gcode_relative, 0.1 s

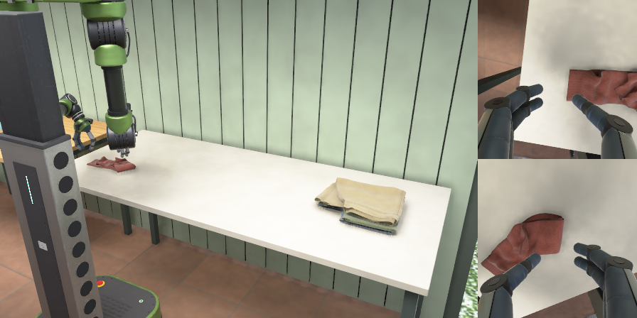R 372 87 103, 0 0 -100, -41 -91 0, 50, tips 0 -34 146, 12 33 147, -12 33 147. L 380 338 81, 0 0 -100, 13 -99 0, 44, tips 0 31 145, 12 -30 147, -12 -29 147. Base. Camera -1003 -1319 856, 80 45 -39, 48 -88 -2

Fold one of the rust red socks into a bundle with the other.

T1 G91 G1 X0.1 Y-5.9 Z1.7 A0.0 B0.0 C-0.3 S50.6
T2 G91 G1 X0.0 Y-2.0 Z-0.4 A0.0 B0.0 C0.0 S43.8
